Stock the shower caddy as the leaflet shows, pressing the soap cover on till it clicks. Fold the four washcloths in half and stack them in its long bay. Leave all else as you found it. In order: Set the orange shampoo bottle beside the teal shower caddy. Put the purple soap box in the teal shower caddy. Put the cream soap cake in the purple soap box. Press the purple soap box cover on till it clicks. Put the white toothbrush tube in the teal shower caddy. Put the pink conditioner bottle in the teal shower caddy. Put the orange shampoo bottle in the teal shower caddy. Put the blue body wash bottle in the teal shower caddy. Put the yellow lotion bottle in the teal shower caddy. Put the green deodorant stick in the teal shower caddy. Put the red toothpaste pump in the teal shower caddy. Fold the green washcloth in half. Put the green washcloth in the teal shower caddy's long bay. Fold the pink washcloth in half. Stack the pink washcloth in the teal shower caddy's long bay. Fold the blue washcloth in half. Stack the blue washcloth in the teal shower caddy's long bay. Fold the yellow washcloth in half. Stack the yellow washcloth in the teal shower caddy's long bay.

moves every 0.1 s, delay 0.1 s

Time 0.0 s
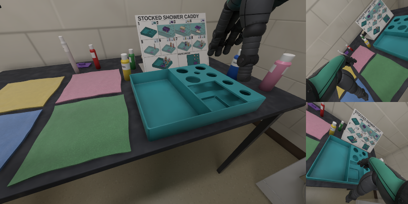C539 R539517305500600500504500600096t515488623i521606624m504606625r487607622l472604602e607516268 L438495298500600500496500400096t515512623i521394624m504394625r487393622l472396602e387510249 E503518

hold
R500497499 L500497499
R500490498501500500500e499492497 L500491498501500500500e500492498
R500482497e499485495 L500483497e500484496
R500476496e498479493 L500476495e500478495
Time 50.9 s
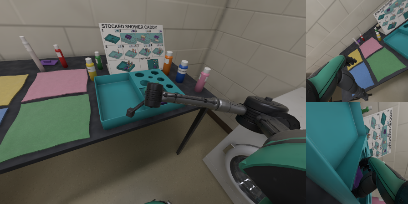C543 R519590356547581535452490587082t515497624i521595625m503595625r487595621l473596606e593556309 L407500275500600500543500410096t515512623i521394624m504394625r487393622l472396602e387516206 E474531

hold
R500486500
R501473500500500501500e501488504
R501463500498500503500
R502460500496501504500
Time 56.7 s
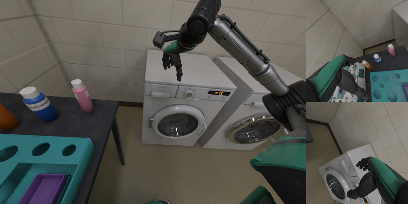C543 R530551356523597511458500591082t515498624i521595625m503595625r487595621l473596606e602541306 L407500275500600500543500410096t515512623i521394624m504394625r487393622l472396602e386516207 E474531

hold
hold
hold
hold
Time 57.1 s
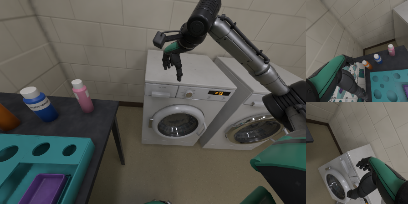C543 R530551356523597511458500591082t515498624i521595625m503595625r487595621l473596606e603540306 L407500275500600500543500410096t515512623i521394624m504394625r487393622l472396602e387516206 E474531

E510500
E531499
E562498
E594496
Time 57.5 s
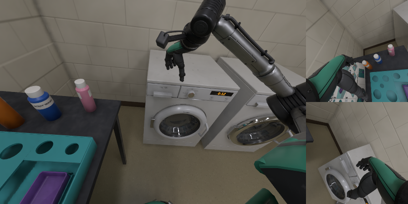C543 R538551354524597510464500593082t515498624i521595625m503595625r487595621l473596606e608541300 L410500281500600500537500407096t515512623i521394624m504394625r487393622l472396602e386516214 E478531

E622495
E643495
E656495
E658495
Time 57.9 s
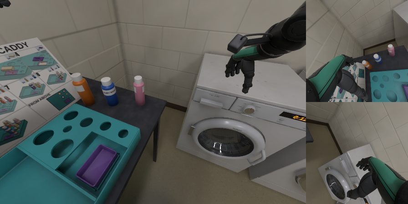C543 R594552323525597497513500599082t515498624i521595625m503595625r487595621l473596606e629541242 L446500321500600500487500401096t515512623i521394624m504394625r487393622l472396602e393516274 E508530

E650495
E632495
E605496
E572497
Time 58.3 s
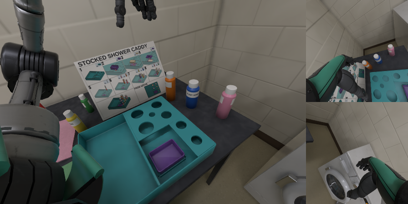C538 R631554254519597483568500573082t515498624i521595625m503595625r487595621l473596606e613543168 L510503338500600500432500426096t515512623i521394624m504394625r487393622l472396602e439519331 E544529

hold
hold
hold
hold
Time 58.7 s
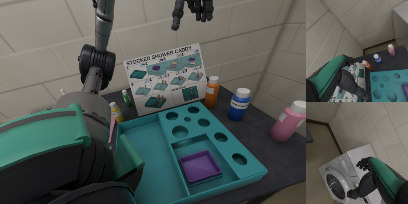C535 R634555230515597479581500559082t515498624i521595625m503595625r487595621l473596606e599544149 L530504335500600500420500440096t515512623i521394624m504394625r487393622l472396602e459519341 E554529

hold
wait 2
L484500503e483502498
L467500506e467504495
L455501508e460509493
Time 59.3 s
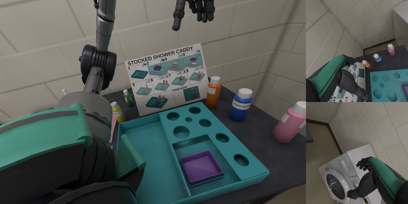C535 R633555230515597479581500559082t515498624i521595625m503595625r487595621l473596606e598544149 L525504336500600500420500441096t515512623i521394624m504394625r487393622l472396602e452520341 E554529

L451502510501501500500e459511490
L451503512e457513487
L454504512e463513486
L467502509e475510490
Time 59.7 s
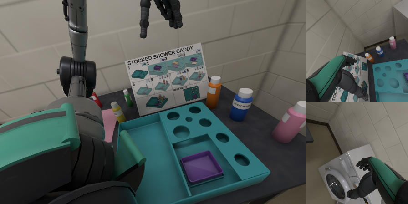C535 R634555230515597479581500559082t515498624i521595625m503595625r487595621l473596606e599544148 L506505340501600501419501441096t515512623i521394624m504394625r487393622l472396602e435526335 E554529

L480502506
L487501504
L488502504
L488501504501500500500
